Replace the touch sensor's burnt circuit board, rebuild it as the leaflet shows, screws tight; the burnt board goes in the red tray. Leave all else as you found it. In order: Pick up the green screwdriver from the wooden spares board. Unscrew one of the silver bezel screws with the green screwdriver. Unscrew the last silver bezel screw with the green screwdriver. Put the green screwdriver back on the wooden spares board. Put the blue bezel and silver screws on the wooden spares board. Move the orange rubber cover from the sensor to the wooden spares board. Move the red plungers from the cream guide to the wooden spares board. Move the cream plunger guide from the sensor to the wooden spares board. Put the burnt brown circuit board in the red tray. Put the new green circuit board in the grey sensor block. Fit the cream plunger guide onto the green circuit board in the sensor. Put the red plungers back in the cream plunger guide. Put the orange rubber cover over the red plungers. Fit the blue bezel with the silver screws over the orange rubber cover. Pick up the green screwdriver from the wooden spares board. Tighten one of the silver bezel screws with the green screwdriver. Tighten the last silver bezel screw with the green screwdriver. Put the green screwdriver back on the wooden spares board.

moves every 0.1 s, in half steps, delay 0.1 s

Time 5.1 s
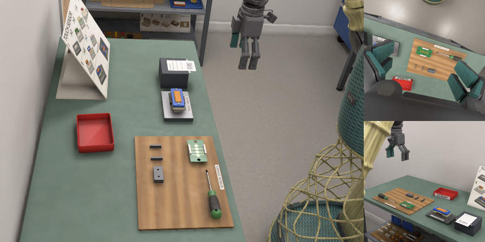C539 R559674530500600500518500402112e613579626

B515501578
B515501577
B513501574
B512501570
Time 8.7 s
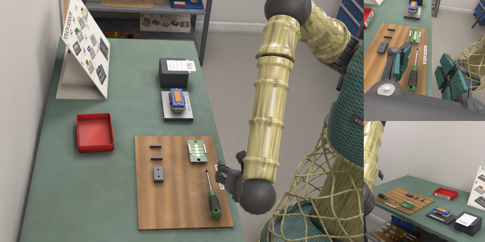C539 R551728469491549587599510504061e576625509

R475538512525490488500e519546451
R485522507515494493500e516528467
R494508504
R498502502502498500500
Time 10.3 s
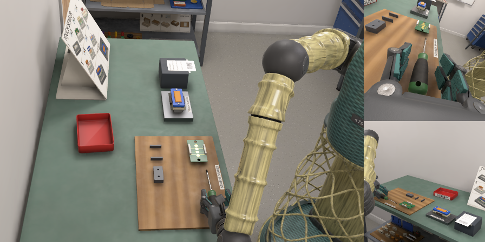C539 R546757471490535593599500511061e576649495

hold
R500502500500500500460
hold
hold
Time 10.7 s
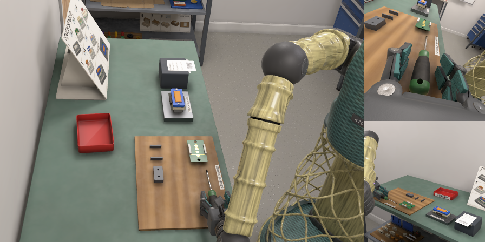C539 R546758471490535593599500511054e576649495

hold
hold
hold
R502496500
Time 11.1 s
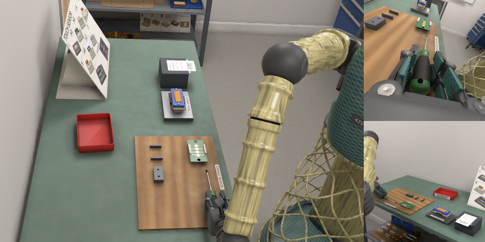C539 R546758471490535593599500511032e576649495

R502486500
R498472500500502502500
R496448500497504508500
R492432497495508516500
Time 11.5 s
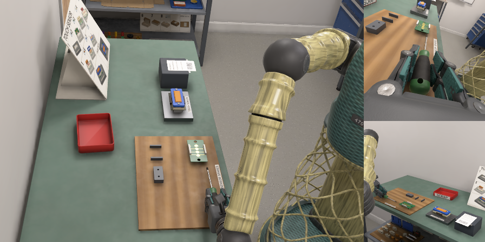C539 R546752471490536593599503510032e577644496

R482426495488518533500e517440519
R474428494480528551500e521438519
R464436498475540566500e527438516
R462444499473548576500e533440512
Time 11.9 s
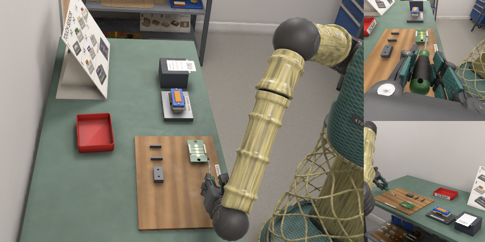C539 R540737470494546589592538486032e582631500

R462446503473554578500e535442514
R465448508475556576500e537442517
R471446514475560574500
R473448516477564571500
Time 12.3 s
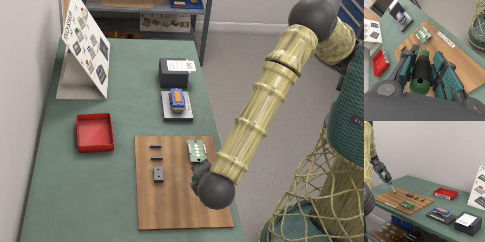C539 R533727471498560580551569449032e588621503

R477448518477568569500
R483452521479570565500
R484452527480572559500e543452519
R488458527482574555500e528452530
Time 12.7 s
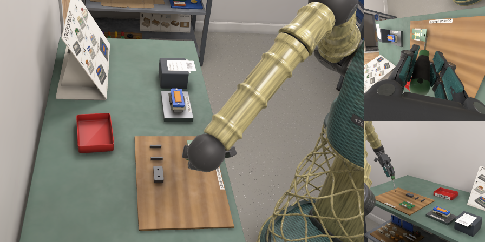C539 R528715476504575566472564428032e600607507

R494462528482576553500e515452539
R498466526485578549500e526456532
R500468526485582545500e517458537
R502472524485584541500e520462531
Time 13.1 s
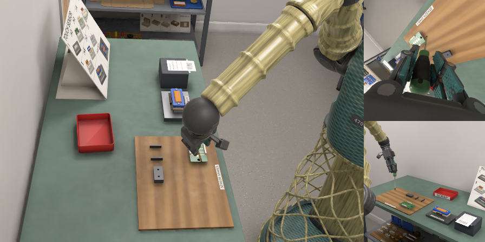C539 R527708482509586551416534458032e604597515

R505478520487584537500e513464537
R505478518488586533500e516468531
R505480514488584529500e512470533
R505486510490578523500e510474529
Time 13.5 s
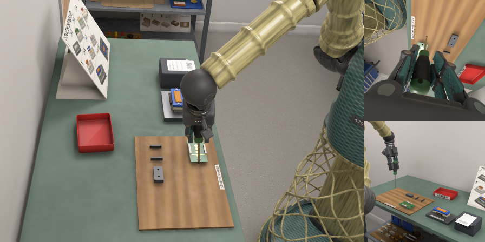C539 R528704486513592536401510509032e607591521

R505490508493562518500e515484513
R502494504495542510500
R504494500498522506500
R502498500500508502500
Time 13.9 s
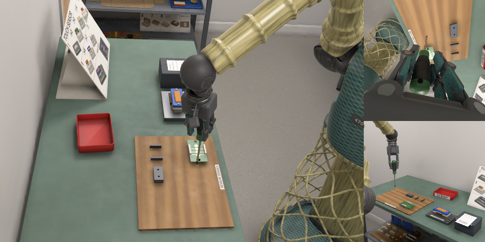C539 R528702487515596526412501548032e610587524

hold
hold
hold
Re495498508
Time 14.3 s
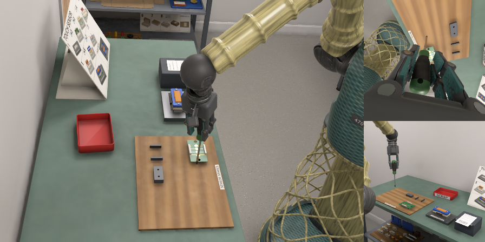C539 R528702487515596525413500550032e611587524

Re485492521
Re482492523
hold
hold
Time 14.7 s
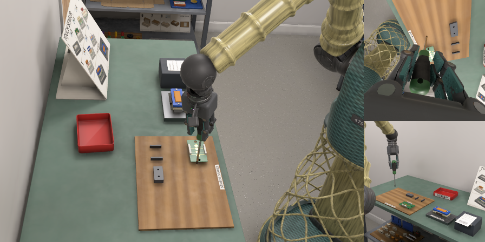C539 R528702488515596525413500550032e608586527

hold
B500500497
B500500488
B500500474
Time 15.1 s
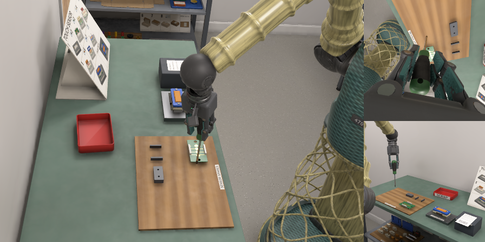C539 R528702488515596525414500550032e608586528

B500500459
R500498504 B500500447
R500498504 B500500438
R500500504 B500500432
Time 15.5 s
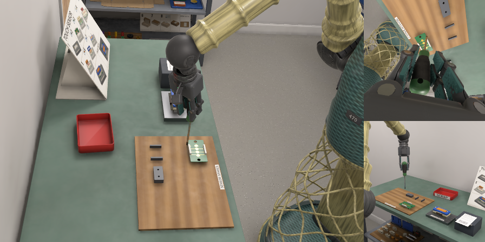C539 R518702517519596523423500564032e604586543

B500500429
B500500429
B500500433
B500500440
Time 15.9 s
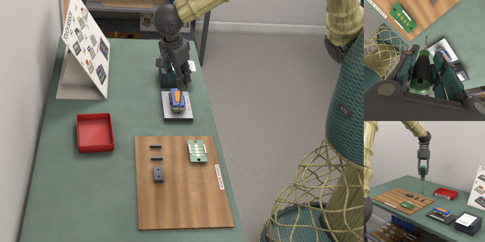C539 R513702557523596518438500578032e601586564

R500498498 B500500450
B500500462
R500498496 B500500476
R500498494
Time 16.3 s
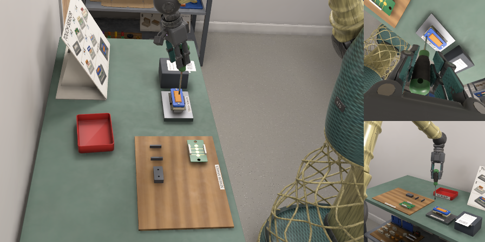C539 R513702579525596515447501585032e602586575

hold
R500500496
hold
hold
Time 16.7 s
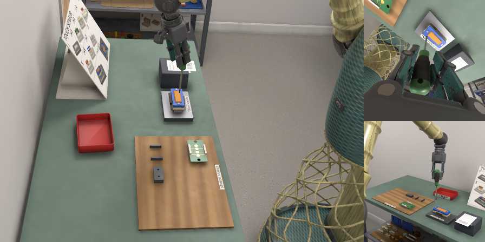C539 R513702579525596515448500585032e602586576

hold
R500498498
hold
hold
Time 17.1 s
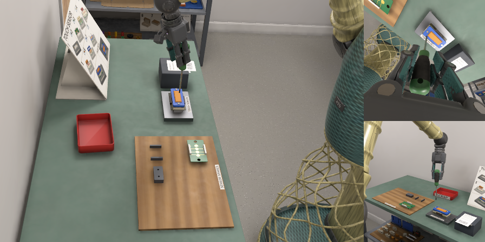C539 R513702579525596515448500585032e602586576

hold
R502506500
R502514500
R502524502500502500500
R502528504
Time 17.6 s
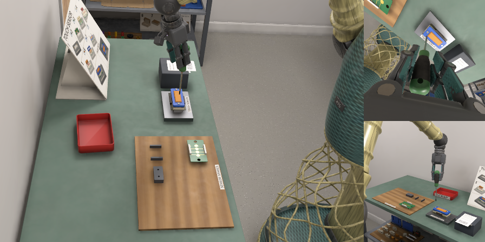C539 R513705579525596515448500586032e601587575

R502524502
R502516500
R502508500
R500504500
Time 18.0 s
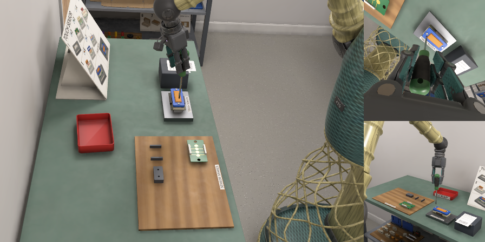C539 R514709580525596515449500586032e600588575

R500500500500502500500
hold
hold
hold
hold
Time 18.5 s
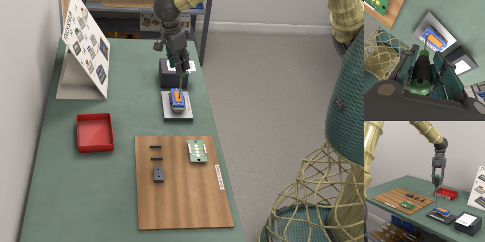C539 R514709580525596515449500586032e600588575

R502514500
R502528500
R500530500
R500522500
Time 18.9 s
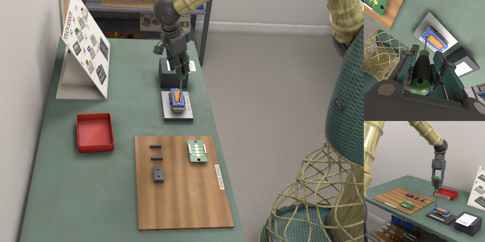C539 R514714580526596515449500586032e598589574

R500512500
hold
R500508500
hold
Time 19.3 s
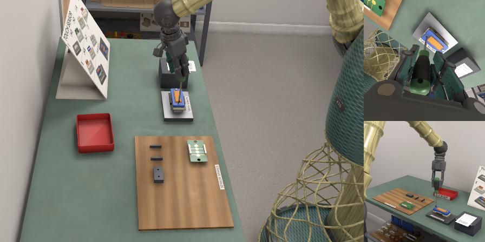C539 R514715580526595515449500586032e597591574

R502508498500494502500
R504508496500470502500e505492508
R508510495500440502500e511486515
R508510497498412500500e521478521
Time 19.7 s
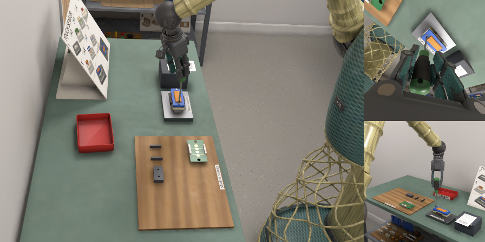C539 R514715579521595521431499572032e599589575

R510510495498392500500e526472530
R510510495498384498500e529466544
R514510497498382498500e528464560
R516510499498382498500e527462580
